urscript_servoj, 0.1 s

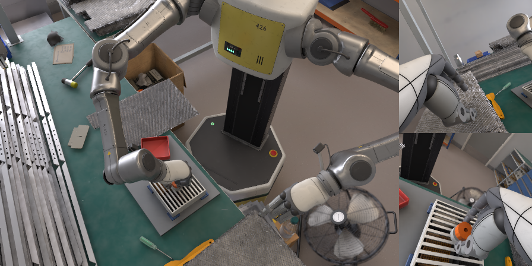R joints 84 28 -93 59 -45 79 73, 590 14 74, 0 -2 -100, -80 60 -1, 23, tips 14 24 134, 17 78 135, 7 47 80, -11 43 71. L joints 27 94 -44 127 29 -11 72, 589 307 219, 33 -41 -85, -82 32 -47, 23, tips 14 -23 134, 16 -78 135, 7 -47 80, -11 -43 72. Torso joints 658. Base. Camera 977 303 1026, -51 -28 -82, -51 86 2
servoj([1.4587, 0.4854, -1.6301, 1.0315, -0.7774, 1.3704, 1.2693]) # right
rq_move(199) # right
set_thumb([0.014, 0.024, 0.134]) # right
set_index([0.017, 0.078, 0.135]) # right
set_middle([0.007, 0.047, 0.080]) # right
set_ring([-0.011, 0.043, 0.071]) # right
servoj([0.4682, 1.6342, -0.7613, 2.2249, 0.5026, -0.1864, 1.2565]) # left
rq_move(199) # left
set_thumb([0.014, -0.023, 0.134]) # left
set_index([0.016, -0.078, 0.135]) # left
set_middle([0.007, -0.047, 0.080]) # left
set_ring([-0.011, -0.043, 0.072]) # left
set_torso([0.658])
set_base([0.000, 0.000, 0.0000])

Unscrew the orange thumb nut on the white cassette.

servoj([1.4250, 0.6242, -1.6115, 1.2474, -0.7878, 1.0417, 1.6535]) # right
set_thumb([0.014, 0.023, 0.134]) # right
set_ring([-0.011, 0.044, 0.071]) # right
rq_move(198) # left
set_middle([0.007, -0.047, 0.081]) # left
set_base([0.000, 0.000, 0.0001])
